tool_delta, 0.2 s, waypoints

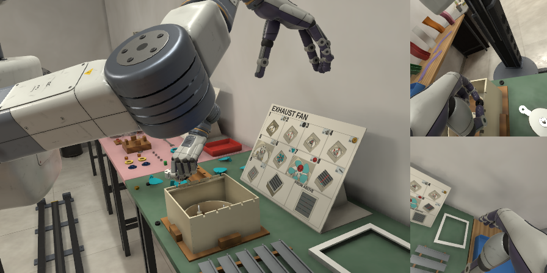R 153 86 677, 0 100 0, 98 0 17, 96, tips 15 -12 123, 21 106 124, 4 106 125, -13 107 122, -28 104 102. L -94 429 967, -2 100 -2, 59 3 81, 4, tips 18 -33 106, 18 -59 108, 6 -45 62, -10 -43 56, -22 -42 51. Base. Camera 1346, -2 29 96, 100 8 0

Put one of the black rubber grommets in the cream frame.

R500500500500500500500t500500500 L452484519500499500497t500498498i501505498m500501501r500500500l501501501 B500500500
